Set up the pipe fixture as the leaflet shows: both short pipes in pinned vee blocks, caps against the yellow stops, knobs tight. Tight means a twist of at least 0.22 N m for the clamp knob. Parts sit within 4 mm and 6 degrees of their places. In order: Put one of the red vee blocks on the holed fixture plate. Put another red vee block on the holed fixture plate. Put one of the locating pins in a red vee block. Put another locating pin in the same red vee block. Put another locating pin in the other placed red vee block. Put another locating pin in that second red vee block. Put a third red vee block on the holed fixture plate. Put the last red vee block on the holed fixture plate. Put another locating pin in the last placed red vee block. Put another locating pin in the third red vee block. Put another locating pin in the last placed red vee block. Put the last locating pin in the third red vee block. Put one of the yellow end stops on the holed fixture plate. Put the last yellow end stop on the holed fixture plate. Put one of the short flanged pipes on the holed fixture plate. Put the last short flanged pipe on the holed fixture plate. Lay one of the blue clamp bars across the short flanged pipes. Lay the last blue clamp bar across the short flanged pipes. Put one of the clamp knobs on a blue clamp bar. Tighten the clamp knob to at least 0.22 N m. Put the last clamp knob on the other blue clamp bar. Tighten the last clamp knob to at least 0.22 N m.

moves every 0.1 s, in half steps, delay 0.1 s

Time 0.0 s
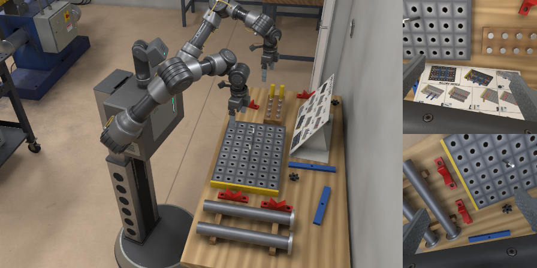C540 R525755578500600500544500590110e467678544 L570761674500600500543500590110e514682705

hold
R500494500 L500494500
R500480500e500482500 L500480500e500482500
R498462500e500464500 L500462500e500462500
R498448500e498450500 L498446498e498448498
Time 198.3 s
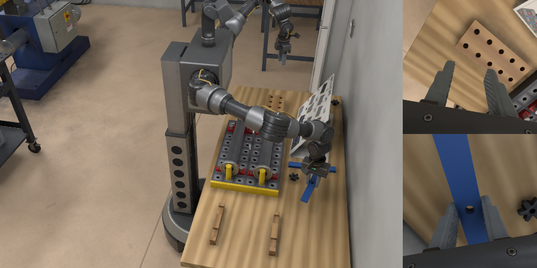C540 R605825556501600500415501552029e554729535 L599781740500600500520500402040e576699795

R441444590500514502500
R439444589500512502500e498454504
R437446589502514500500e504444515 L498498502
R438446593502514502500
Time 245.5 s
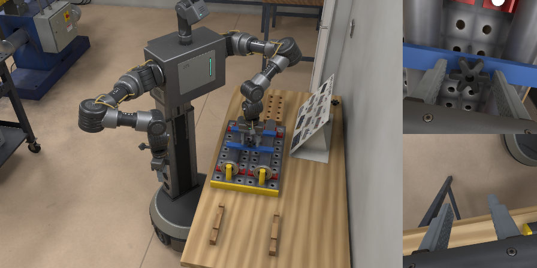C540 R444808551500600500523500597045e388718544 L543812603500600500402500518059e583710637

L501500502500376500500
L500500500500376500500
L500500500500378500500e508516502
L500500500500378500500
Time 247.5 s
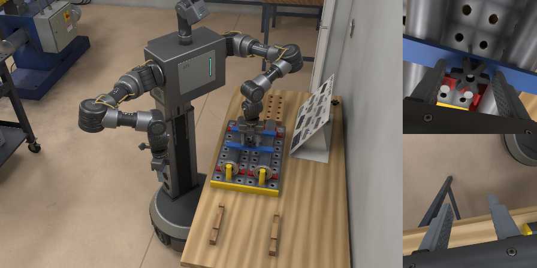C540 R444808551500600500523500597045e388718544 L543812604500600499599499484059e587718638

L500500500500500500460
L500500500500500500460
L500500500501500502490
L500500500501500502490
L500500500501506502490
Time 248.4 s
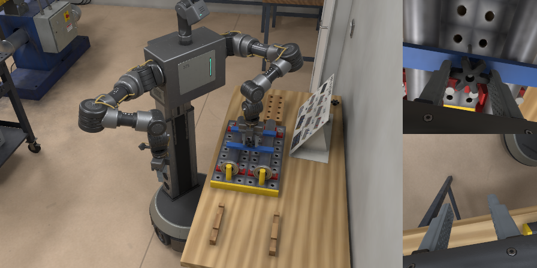C540 R444808551500600500523500597045e388718544 L544812603500600499594499465047e586716638

L500500500502620499500e488480496
L500498500502622499500
L500498500502624499500
L500498500501624497500e485476495
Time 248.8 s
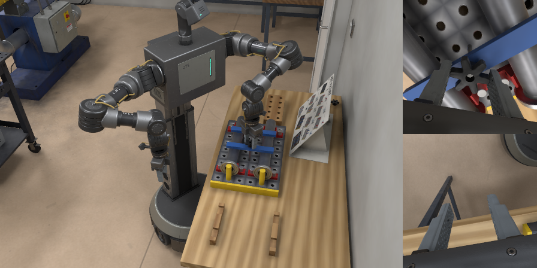C540 R444808551500600500523500597045e388718544 L544812603500600499534499406047e585713638

L500498500501622497500
L500498500501622497500
L500498500499624498500e483476496
L500498500499624498500
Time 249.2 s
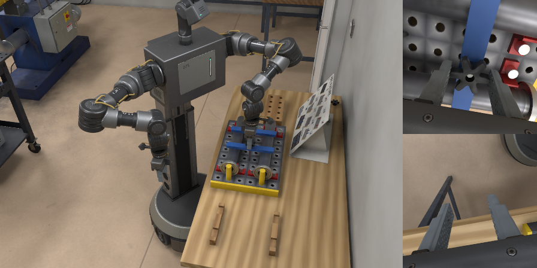C540 R444808551500600500523500597045e388718544 L544812604500600500455500411047e582709638

L500498500499622498500
L500498500499622498500
L500498500499622498500e483478496
L500498500499624498500
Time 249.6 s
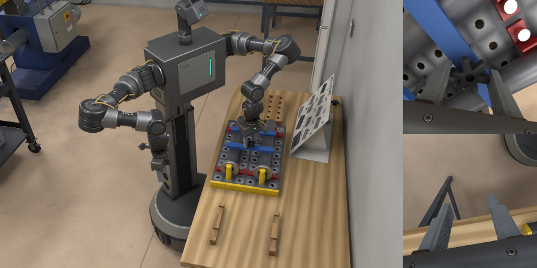C540 R444808551500600500523500597045e388718544 L544812604500600500404500471047e580705637

L500498500499624498500
L500498500497624499500e482476497
L500498500497624499500
L500498500497624499500e493490500
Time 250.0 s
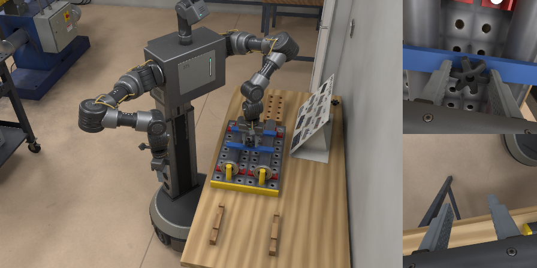C540 R444808551500600500523500597045e388718544 L544812604500600500409500541047e577702636

L500498500499624498500e501500502
L500498500497624499500
L500498500497622499500e504500502
L498498501497622499500
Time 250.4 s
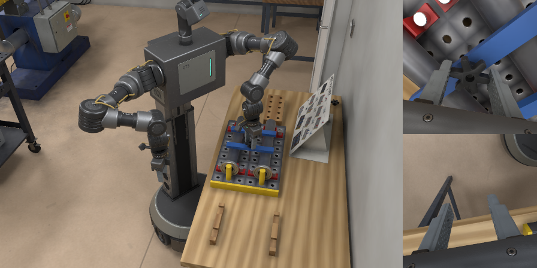C540 R444808551500600500523500597045e388718544 L544812604500600500468500595047e576701636

L498498501497614499500
L498498501498604501500
L498496501498580501500
L498496501498556501500
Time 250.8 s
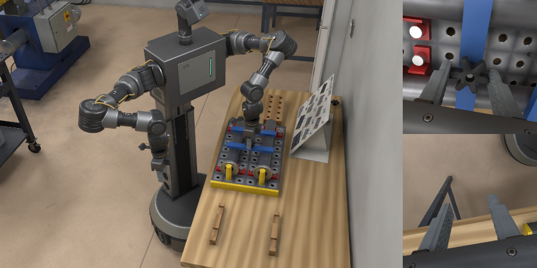C540 R444808551500600500523500597045e388718544 L544812603500600500548500588047e575699636

L498496501498530501500
hold
hold
hold
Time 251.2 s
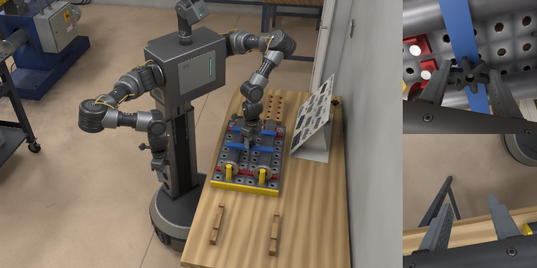C540 R444808551500600500523500597045e388718544 L544812603500600500563500577047e574699636

L498496501498500501515
L498496501498500501512
hold
L500498500
L500500500500484500500
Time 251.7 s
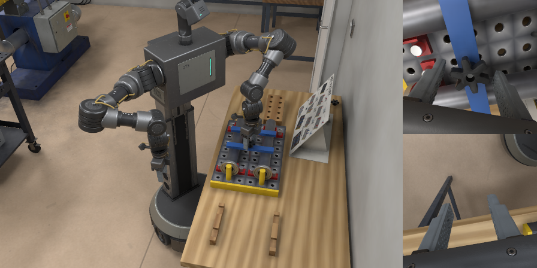C540 R444808551500600500523500597045e388718544 L543812604500600500563500577059e574698636

L502502499500454500500
L500500500500420500500
L500500500500394500500
L501500502500382500500
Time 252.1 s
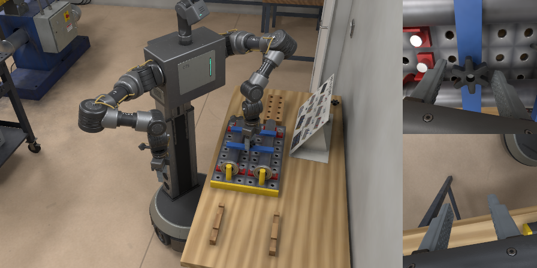C540 R444808551500600500523500597045e388718544 L543812603500600500541500591059e576700636

L501502502500378500500e517518504
L500500500500378500500
L500500500500378500500
L500500500500376500500
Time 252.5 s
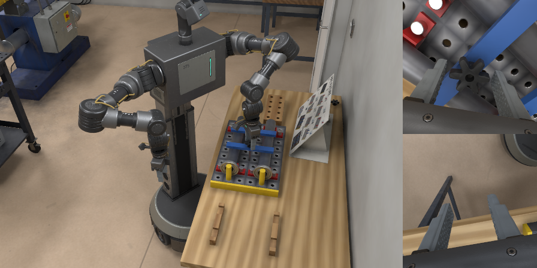C540 R444808551500600500523500597045e388718544 L543812603500600500455500589059e579705637

L501500502500376500500e514518503
L501500502500376500500
L500498500498378501500
L500500500500376500500
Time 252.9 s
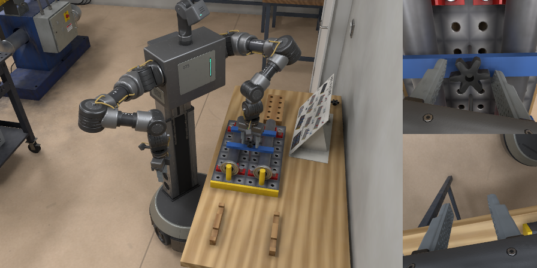C540 R444808551500600500523500597045e388718544 L544812604500600500404500528059e582709638

L500500500500378500500e511514502
L500500500500376500500
L500500500500376500500
L498500501500376500500
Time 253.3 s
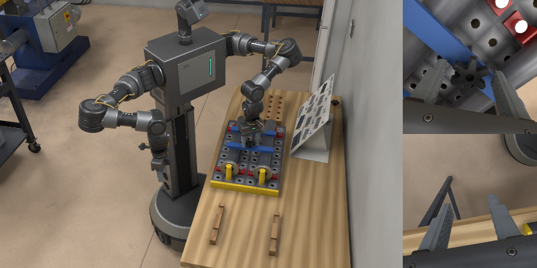C540 R444808551500600500523500597045e388718544 L544812603500600500414500449059e584712638

L500500500500376500500e507520500
L501500502500376500500
L500500500500378500500
L500500500500378500500e504518500
